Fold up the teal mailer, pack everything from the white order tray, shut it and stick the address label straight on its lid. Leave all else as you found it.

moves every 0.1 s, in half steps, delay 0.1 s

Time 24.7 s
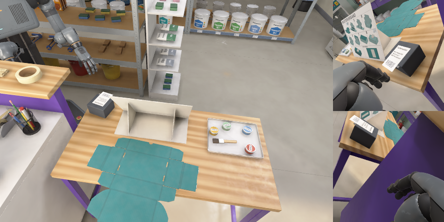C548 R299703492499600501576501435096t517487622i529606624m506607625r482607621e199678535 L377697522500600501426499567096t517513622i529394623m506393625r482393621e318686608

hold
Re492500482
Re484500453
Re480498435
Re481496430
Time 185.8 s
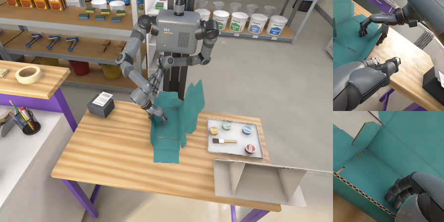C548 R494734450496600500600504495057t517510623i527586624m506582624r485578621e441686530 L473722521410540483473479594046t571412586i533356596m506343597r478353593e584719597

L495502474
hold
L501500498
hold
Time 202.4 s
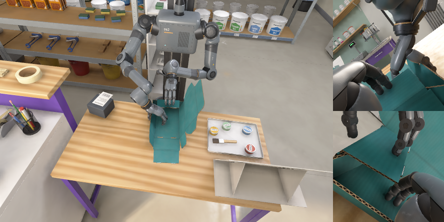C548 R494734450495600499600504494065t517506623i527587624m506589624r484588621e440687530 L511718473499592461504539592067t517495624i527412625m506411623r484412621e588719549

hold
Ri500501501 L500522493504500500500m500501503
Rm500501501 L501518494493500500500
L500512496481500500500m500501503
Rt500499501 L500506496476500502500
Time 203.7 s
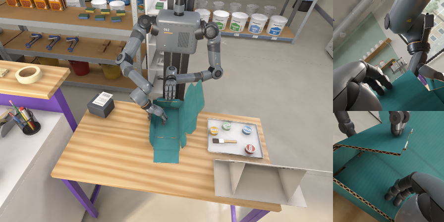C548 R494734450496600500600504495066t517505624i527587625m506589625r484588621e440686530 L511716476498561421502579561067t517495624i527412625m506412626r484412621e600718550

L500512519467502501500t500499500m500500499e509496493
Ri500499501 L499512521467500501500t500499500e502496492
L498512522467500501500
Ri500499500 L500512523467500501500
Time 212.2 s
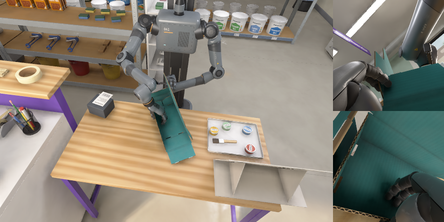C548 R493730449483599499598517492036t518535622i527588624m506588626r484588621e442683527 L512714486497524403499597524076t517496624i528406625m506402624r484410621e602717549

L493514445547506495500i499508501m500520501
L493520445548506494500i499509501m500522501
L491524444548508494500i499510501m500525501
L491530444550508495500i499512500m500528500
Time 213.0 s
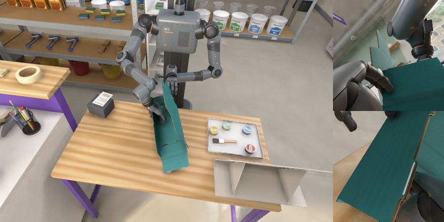C548 R492730449483598499598517493033t518533622i527581624m506584625r484588621e441683527 L513711478500560420497580560073t517496624i527420625m506393623r484410621e599719553

R498510487503500499500 L498508487503500499500t500502500i501490500m500545497r500499500
L496508491496502500500i501486500m500546497
Rt502507498 Li502483499m500539493
R505508503499500506500t500503499i501507500 Li502483499m500532493
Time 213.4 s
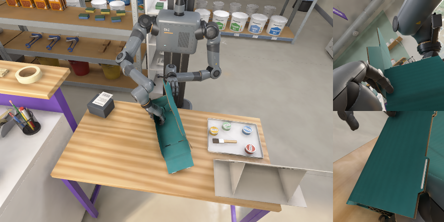C548 R491730448485599501599515493028t521540620i527583625m506586626r484588621e441683527 L515711476503560420493580560066t517497624i526421625m506407625r483409621e597720553

Rt500504499m500503500 Li502482499m500533493
Ri501506500 Li502484498
Li501485498
Li501486498
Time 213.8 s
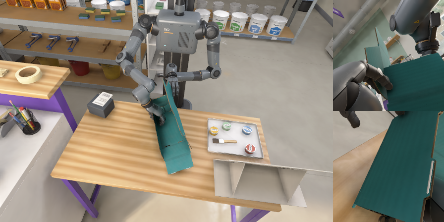C548 R491730448483599500598517492029t520539621i527583625m506587626r484588621e441683527 L515710476503562422495578562071t517498624i527413625m506408624r483409621e597719553

Li501486498
Li501487497
hold
Li501489497
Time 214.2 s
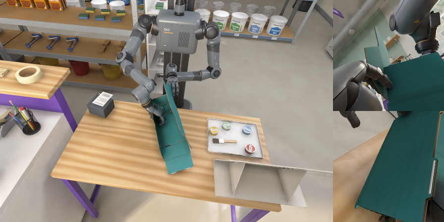C548 R491730448483599500598517492029t520539621i527583625m506587626r484588621e441683527 L515710476503562422495578562074t517498624i528408625m506408624r483409621e597719553

hold
L490516501i501491498
L495518513m500532493
L498518522i501492498
L500516528i501493498
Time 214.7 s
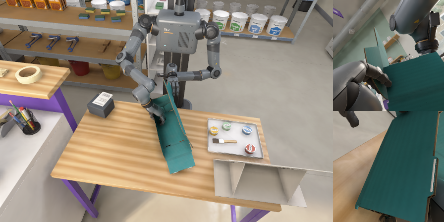C548 R491730448483599500598517493029t520540621i527583625m506588626r484588621e441683527 L515711477503563422495578563074t517498624i528406624m506409624r483409621e598719554

L503514527i501494498
L507510527i500497499
L510504529i500501500m500501500
R502500501 L512502530i500503501m500494502
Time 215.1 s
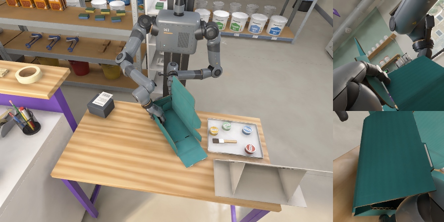C548 R491731448483599500598517493031t521541620i527589625m506589626r484588621e441683527 L516714483501565424497576565063t517498624i528401623m506437619r483409621e601720558

L511504532i500504501m500490503
L508506533i499505501m500488503
L504506533i499505501m500487503
L501506533i499505501m500487502
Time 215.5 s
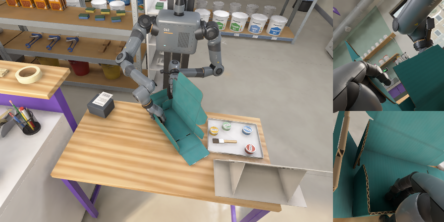C548 R491731448483599500598517493031t521541621i527589625m506589626r484589621e441683527 L519714490500566425497575566065t517498624i528405624m506428622r483409621e604719563

L501506531m500489501
L501508531i500503501m500489501
L498508531m500491501e505498508
L496508530i500502501m500492501
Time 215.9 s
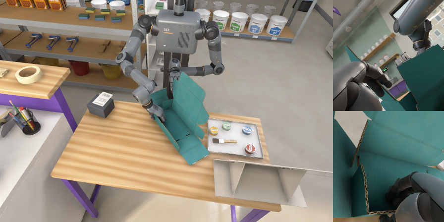C548 R491731448483599500598517493031t521541620i527589625m506589626r484589621e441683527 L519716497500566425497575566070t517498624i528409625m506414624r483409621e606719567

L492508530m500494500
L490512529m500496500
L490512529i500500499m500500499
L493512528i500499499m500502500
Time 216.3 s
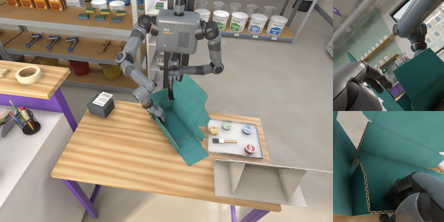C548 R491731448483598500598517493031t521541620i527589625m506589626r484589621e441683527 L518718503500566425497575566073t517498624i527411626m506406625r483409621e605719569

L496508523m500503500
hold
Li500499500
R498500499
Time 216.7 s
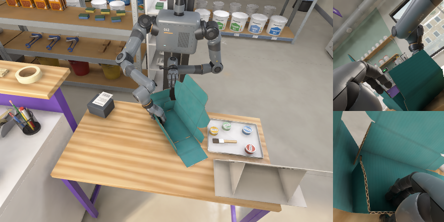C548 R491731448483598500598517493030t521542620i527589625m506589626r484589621e441683527 L517720508500566425497575566072t517498624i528410625m506409624r483409621e605719571

hold
R502496501500496500500t496485504i499494500m500495499r500501500
R506492501502490501500i499489500m500489499r500501500
R509488501502486501500i499488500m500488499r500501500
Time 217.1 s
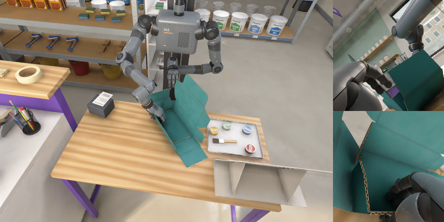C548 R491731448483598500598517494031t520540621i527588625m506588626r484589621e442683527 L516720508500566425497575566072t517498624i528409625m506409624r483409621e605719571

R510486499502484501500t498494500i499488500m500487499 L500500500
R512488500502480501500t499497500i499488500m500487500
R513490501501478503500t500504499i500498500m500499500r500499500
R512494500500482504500t502518495i500494498m500499499r500497500
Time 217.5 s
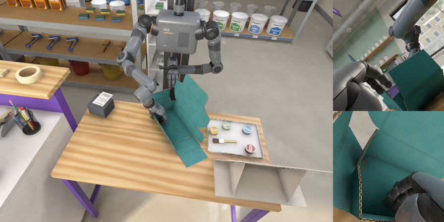C548 R493728448482598499598518507029t517527623i526572625m506572625r484590621e444680524 L516720508500566425497575566072t517498624i528409625m506409624r483409621e605719571

Rt503530489i499487496m500495497r500496500
R502498501500498500500t503528489i499486496r500495500
Rt502516494r500496500
Rt501508497i500496499m500493498r500496500
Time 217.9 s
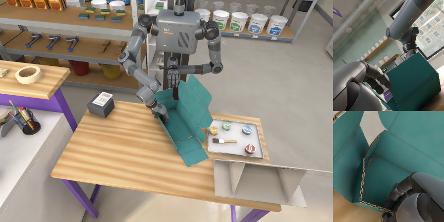C548 R495728448480598497597520515003t518546618i525562622m506570623r484586621e447679522 L517720508500566425497575566072t517498624i528409625m506409624r483409621e605720571

Rt501503500i500497500m500493499r500497500
Rt501502500m500494499r500497500
R500500500500504500500t502512495i499492498m500492498r500496500
R500500500500506500500t503517491i499491497m500492497r500495500
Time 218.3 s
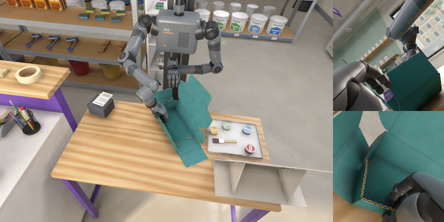C548 R494728448481598497597519515003t518545619i525562623m506569624r484582621e446679522 L516720508500566425497575566072t517498624i528409625m506409624r483409621e605720571

R500500500500506500500t503519490i499490496m500490497r500495499
Rt503518491r500495499
Rr500495499
Ri499490497m500490497
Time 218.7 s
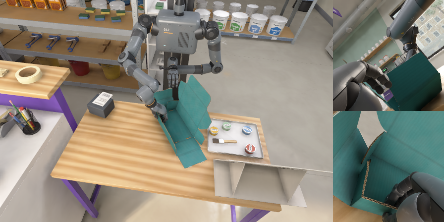C548 R494728448481598498597519512001t517547619i525561622m506568624r485576620e446679523 L516720508500566425497575566072t517498624i528409625m506409624r483409621e605719571

Rt504518491r500497500
Rr500497500
Ri499489496m500489497
R500500500
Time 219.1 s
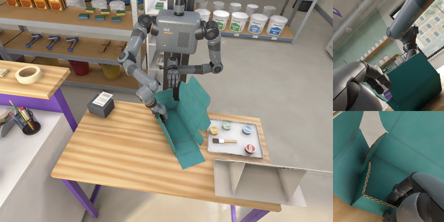C548 R494728448481598498597519512000t518548619i525561623m506567624r485573620e446679523 L516720508500566425497575566072t517498624i528409625m506409624r483409621e605719571

R497500510499508502500
R494500522499518502500t504519490i499488496m500490496r500497500
R493500531500522500500
R493500531500522500500
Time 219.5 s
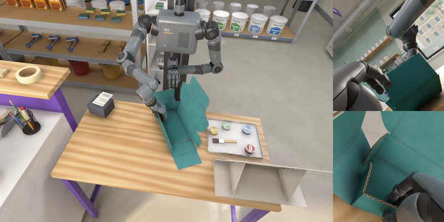C548 R494727450480598499598520506000t518547619i525561623m506566624r485572620e443681525 L517720507500566425497575566072t517498624i528409625m506409624r483409621e605719571

R493500531502524501500
R494500529502524501500
R494502529500522500500
R492502530500522500500
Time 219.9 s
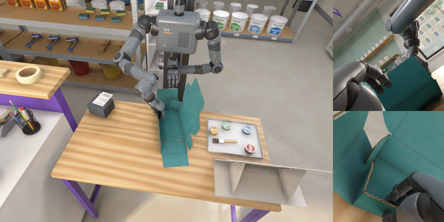C548 R493727457481598503597520488000t518547620i525561623m506566624r485571620e436685532 L516720508500566425497575566072t517498624i528409625m506409624r483409621e605719571

R495500520500516500500
R499500509
hold
hold
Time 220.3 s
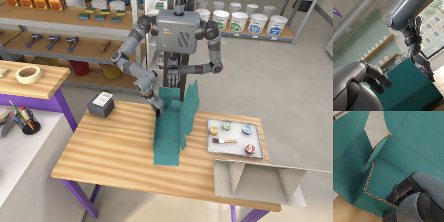C548 R492727462482598505596519477000t518547620i525561623m506566624r485571620e432688537 L516720508500566425497575566072t517498624i528409625m506409624r483409621e605719571

R500500496500496500500t504517491i499489496m500492497
R500500493499494497500t501507497i500495499m500497499
R501498491500494496500t500499500i500501500m500501500r500501500
R503498490500494496500t500499500i500501500r500502500
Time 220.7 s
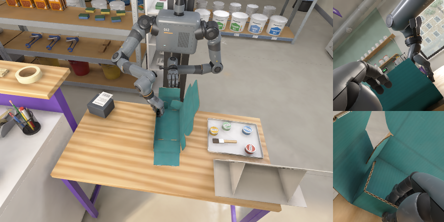C548 R492728461482598504596518480000t518547620i525561623m506566624r485570620e432688536 L516720508500566425497575566072t517498624i528409625m506409624r483409621e605719571

R505500484499492495500t500498500i500502500m500502500r500503500
R505500480498490492500t500498500i500502500m500503500r500503500
R506502474498488492500t500495500i500505500m500505500r500505500
R507504469498486492500t499480502i501511500m500510500r499510500
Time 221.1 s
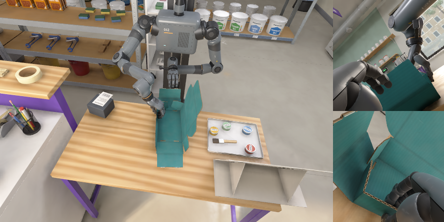C548 R493727458487599503598513486005t518544620i525564624m506568624r485573620e435687534 L516720508500566425497575566072t517498624i528409625m506409624r483409621e605720571

R509504468500488493500t499472503i502517501m500514500r499514500
R509506468499490495500i501513501
R509508468499492495500t500486501i501506501m500505500r500504500
R509510468m500499500r500499500
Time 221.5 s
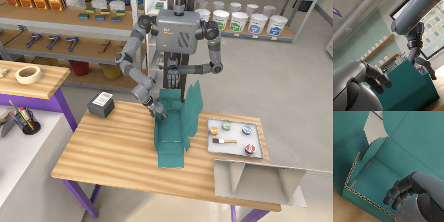C548 R495729451492600501600508495044t517520623i526579624m506582624r484586621e440685528 L516720508500566425497575566072t517498624i528409625m506409624r483409621e605720571

R507512472r500496500
R507512476498498499500r500496500
R505514487t500499500m500499500r500496500
R499516497r500496500
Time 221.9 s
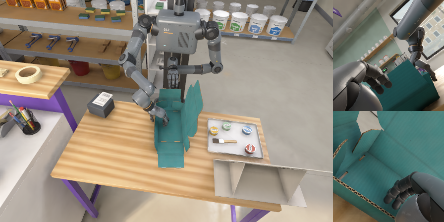C548 R497731444494600501600506497049t517514623i527580625m506581624r484584621e447682524 L516720508500566425497575566072t517498624i528409625m506409624r483409621e605720571

R499516502
R500514500
R500512500
hold
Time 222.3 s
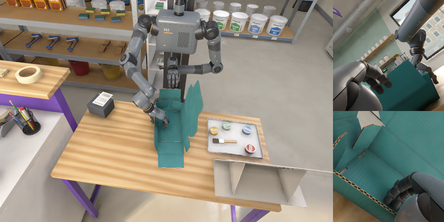C548 R497734444495600500600505498049t517514623i526579625m506580624r484580621e448683524 L516719508500566425497575566072t517498624i528409625m506409624r483409621e605719571

Ri500502500
hold
L505502496499502502500t500498500i500503500m500503500r500503500
Ri500503501m500500501 L532506482498510511500t500493500i499509500m500508500r501509500
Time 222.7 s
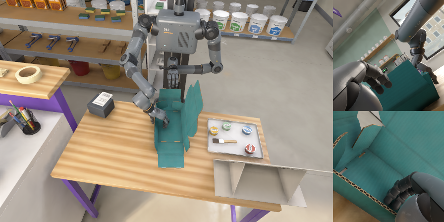C548 R497734444495600500600505498049t517514623i526578624m506580624r484580621e448683524 L516720508499566424497575566072t517498624i528409625m506409624r483409621e605719571

L560512466496518519500t500489500i499512500m500512500r501512500
Ri500503501 L575514460496524523500t500489500i499512500m500512500r501512500
R498512499501502505500 L576516461496524523500t500490500i499512500m500512500r501512500e619412464
Ri500504500 L575516460496524523500t500491500i499512500m500512500r501511500
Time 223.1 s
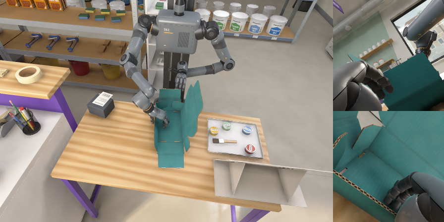C548 R497734444495600500600505498048t517514623i526578625m506580625r484580621e448683524 L529722501479562424496577564049t517487624i526422625m506422625r485422621e623710567

Ri500505500 L571516454496524523500t500491500i500505500m500505500r500505500
R498512499501500505500 L560516445497522521500t500491500i500504500m500505500r500504500
R498510499500500507500 L547516437498520520500t500494498i500505499m500503499
R498510499501500510500i500505500 L533516436498516515500t500499500i500502500m500502500
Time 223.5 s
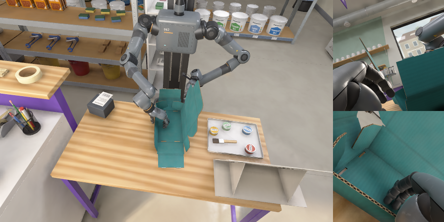C548 R497733444493600500600507498049t517514623i526578625m506580625r484580621e448683523 L542725491457554428494578562029t517477624i526431625m506431625r485431621e642689559

R498510499501502510500 L522514436499512513500t500497499i500502500
R498510499501502510500i501505500 L505512440499508509500t501488498i500505499m500503500
R498510499501500510500 L493514445500504504500t500499500i500501500m500501500
R498510499501500510500i500505501 L485514447i500498500
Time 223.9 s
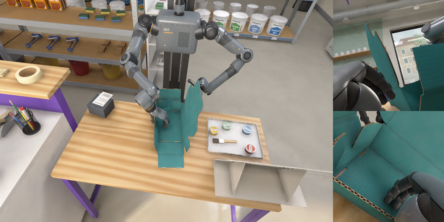C548 R497733444488599500599512498050t517513623i527580624m506581625r484580621e449682523 L545728478446549432493578562018t517469622i525436624m506433624r486432621e644684553

R498510499501502510500t500500501 L485514451500502500500
R498510499501502510500 L485510463m500499500
Rm500499500 L485506475
R500512500500500507500m500499500 L485502486502500501500
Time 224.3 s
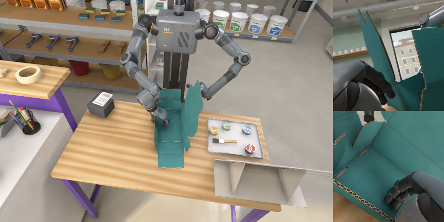C548 R497732444483599501599517497051t516513624i527581625m506580625r484580621e450681522 L542730469445549432493578562025t517474623i525433624m506433624r486432621e639688548

R500512500499500509500 L484498495
R500512500t501501500 L486496501
R500512500500502507500 L484496500
R500510500502502508500 L482496499
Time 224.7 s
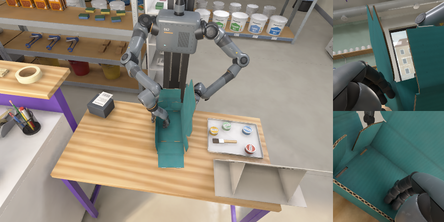C548 R497732444481598500598519498050t517513624i527580625m506580625r484580621e450681522 L538730468445549432493578562025t517474623i525433624m506433624r486432621e637690547

R500510500500500507500i500504500 L485496498e494504490
L492498498i500499501
Rt500501499 Li500498501
hold
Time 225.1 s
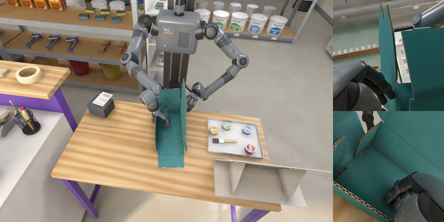C548 R498732444478598500598522498049t517514624i527580625m506580625r484580621e450680521 L536729468445549432493578562024t517474623i525435624m506433624r486432621e636691546

Li500497501
Li500496501
Rt499499500
Lt500503500i501492501m500497500r500497500
L504502498t500508500i501485500m500491500r499492500
L511504497t500513500i502478499m500486500r499488500
L515504497t500514500i502482499m500486500r499487500
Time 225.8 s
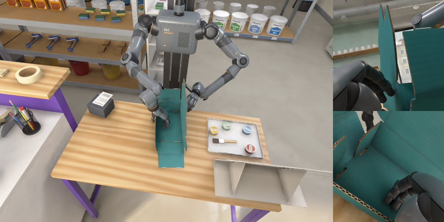C548 R497732444478598500598522497049t517514623i527580625m506580625r484580621e450680521 L537729468445549432493578562037t517479623i526424625m506427624r485427621e637691546

L518504501i501493500r499490500
L518504506i500501500
L518502513
R500510500501500503500 L522496534501498498500t500502500i500502500
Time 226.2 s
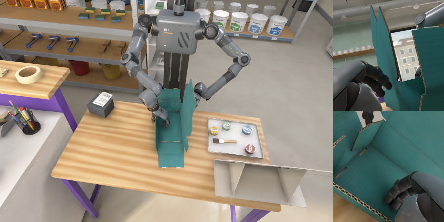C548 R497732444478598500598522497049t517514623i527580625m506580625r484580621e450680521 L541729469445549433493578562059t517490623i527414624m506416624r484415621e639689547

L525490552499496497500
L524486558
L518488557497496498500
R498510499 L500494551484490495500
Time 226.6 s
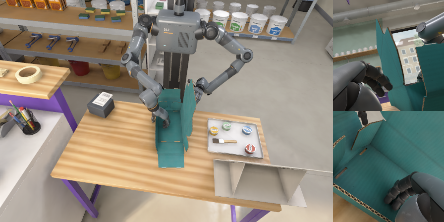C548 R498732444478598501597522498049t517513623i527580625m506580625r484580621e451680521 L546727481447549431493578562060t517492623i527415624m506415624r484415621e644684553

Rt500500501 L486496547474486494500
L483498544471482494500
L483498541471482494500
Rt501501500 L474498531469482493500
